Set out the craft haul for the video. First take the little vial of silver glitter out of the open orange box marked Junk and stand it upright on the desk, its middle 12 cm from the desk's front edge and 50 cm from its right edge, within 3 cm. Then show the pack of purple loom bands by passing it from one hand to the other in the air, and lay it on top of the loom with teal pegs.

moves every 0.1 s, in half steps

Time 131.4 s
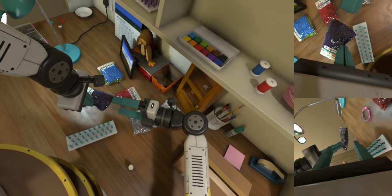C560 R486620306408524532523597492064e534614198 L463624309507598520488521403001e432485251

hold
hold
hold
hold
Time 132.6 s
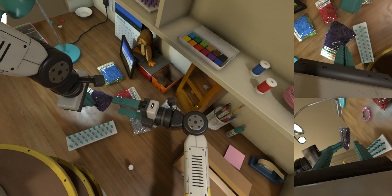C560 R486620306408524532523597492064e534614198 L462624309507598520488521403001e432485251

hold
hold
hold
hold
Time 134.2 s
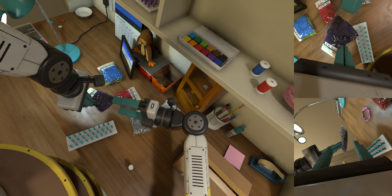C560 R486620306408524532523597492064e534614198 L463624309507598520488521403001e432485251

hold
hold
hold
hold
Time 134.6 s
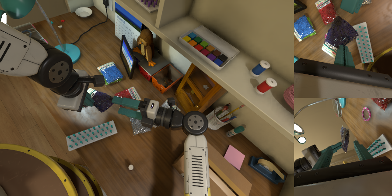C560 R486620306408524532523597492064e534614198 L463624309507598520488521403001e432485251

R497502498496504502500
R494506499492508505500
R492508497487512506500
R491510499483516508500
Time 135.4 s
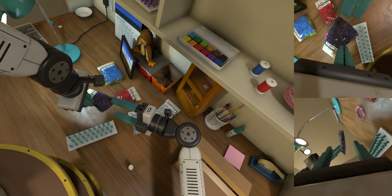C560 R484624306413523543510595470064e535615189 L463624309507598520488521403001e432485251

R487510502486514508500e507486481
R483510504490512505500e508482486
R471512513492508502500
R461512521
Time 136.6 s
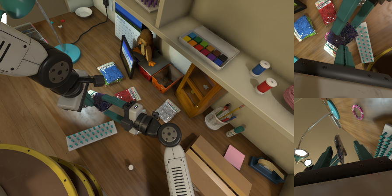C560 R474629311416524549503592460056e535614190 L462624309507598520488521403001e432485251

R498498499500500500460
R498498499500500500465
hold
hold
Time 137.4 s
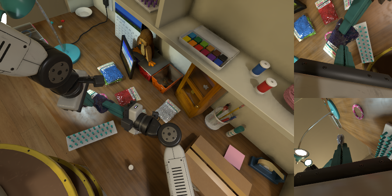C560 R474629311416524549503592460002e535614190 L462624309507598520488521403001e432485251

hold
hold
hold
hold
hold
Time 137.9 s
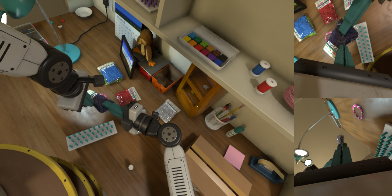C560 R474629311416524549503592460002e535614190 L462624309507598520488521403001e432485251

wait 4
L498498499500500500540
L497498501500500500540
L497498501500500500540
L498498499500500500540
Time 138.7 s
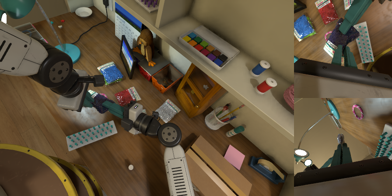C560 R474629311416524549503592460002e535614190 L462624309507598520488521403020e432485251

R498500499 L498498499500500500534
L498498499
hold
L497490498
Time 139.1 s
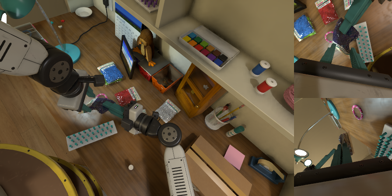C560 R474629311416524549503592460002e535614190 L462624309507598520488521403043e432485251

L496478495
R496498495501496498500 L497460493
R492500490505490496500 L500442496
R486506482509482494500 L507440504
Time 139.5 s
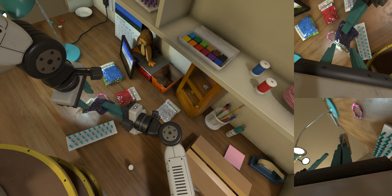C560 R473629309414525545507593463002e535614191 L463614308508598520488521403043e426482246

R477510472510474492500 L516448517
R475512468511470490500 L519464523500500500500
R474514465512468489500 L516476519
R474514465513466487500 L507486511
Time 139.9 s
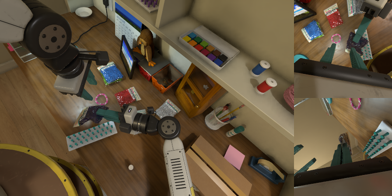C560 R469633302408529527522594474002e535614195 L467607312507598520488521403043e424482244

R477514465513466487500
R477512465512466489500 L498498499
R477514465512466489500
R478514467512468489500
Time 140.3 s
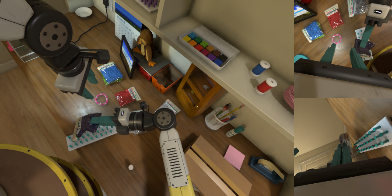C560 R464636295407535506535593490002e534612202 L467607312507598520488521403043e424482244

R480512468512472489500
R488514474510476492500e490512520
R500520481506482494500e481534516
R512528491502490497500e475550510
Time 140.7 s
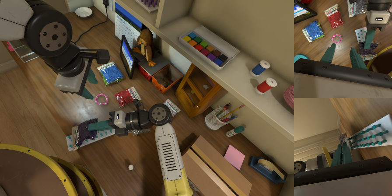C560 R463640290409540494540591502002e532614206 L467607312507598520488521403043e424482244

R524536496e469560504
R522538499e467560503
R516532501e471544505
R508520503e484524507
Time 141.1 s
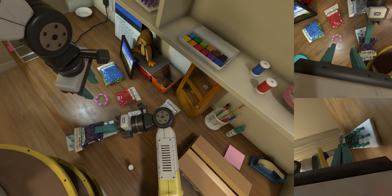C560 R468647290409540493540592502002e526626207 L467607312507598520488521403043e424482244

hold
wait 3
R498500499500500500534
hold
R498498499
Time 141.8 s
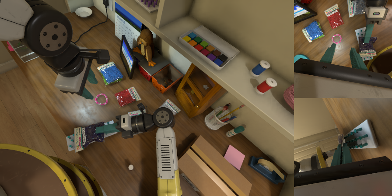C560 R468648290409541493541591502002e525627207 L467607312507598520488521403043e424482244

hold
hold
hold
hold
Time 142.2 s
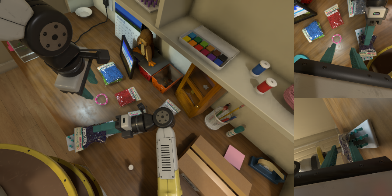C560 R468648290409541493541591502036e525627207 L467607312507598520488521403043e424482244

hold
hold
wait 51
R498500499501500494500
R497500501502500485500e517472499
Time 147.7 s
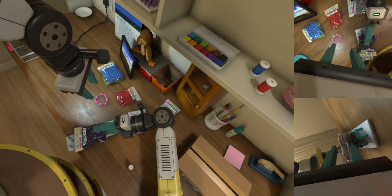C560 R468648290410543494543590503036e526627207 L467607312507598520488521403043e424482244

R497500501501500475500e531446500
R496498500503500469500e538428503
R494498499503500469500e536424503
R497498498502500471500e526436507
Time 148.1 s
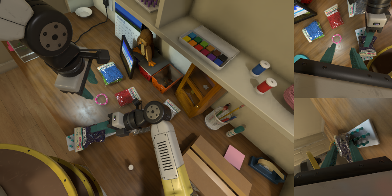C560 R467648290422562494562578504036e533613207 L467607312507598520488521403043e424482244

R506490499502500478500
R513476501502500485500
R528458501500500493500
R542442500
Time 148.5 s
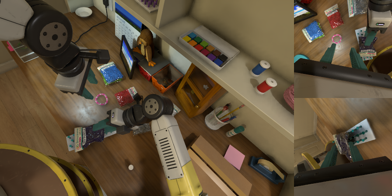C560 R472641290428569495569572505036e536603208 L467607312507598520488521403043e424482244

R548434502e509472501
R544436501e505482503
R531452500500500500500e504484505
R519468500e502484504
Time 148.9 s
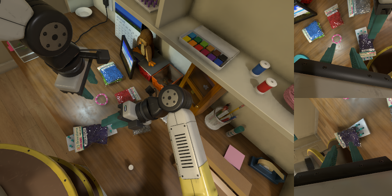C560 R480630291428569495569572505036e538598208 L467607312507598520488521403043e424482244

R509482501
hold
hold
hold
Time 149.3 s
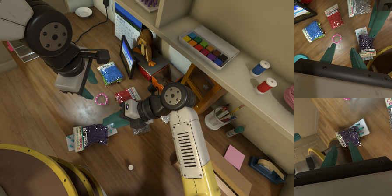C560 R481628291428569495569572505036e538596208 L467607312507598520488521403043e424482244

hold
hold
hold
hold
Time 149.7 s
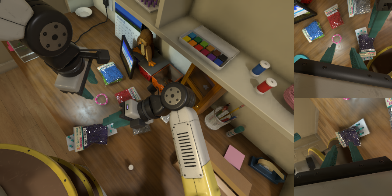C560 R481628291428569495569572505036e538596208 L467607312507598520488521403043e424482244

hold
hold
hold
hold
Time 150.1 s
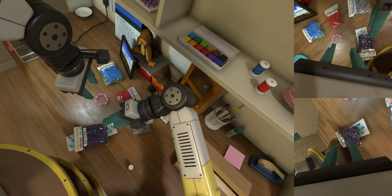C560 R481628291428569495569572505036e538596208 L467607312507598520488521403043e424482244

hold
hold
hold
hold
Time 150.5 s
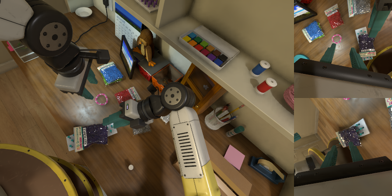C560 R481628291428569495569572505036e538596208 L467607312507598520488521403043e424482244

hold
hold
hold
hold
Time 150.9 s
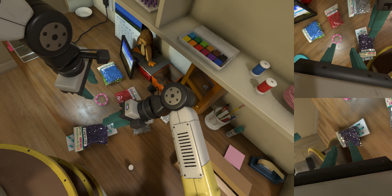C560 R481628291428569495569572505036e538596208 L467607312507598520488521403043e424482244

done
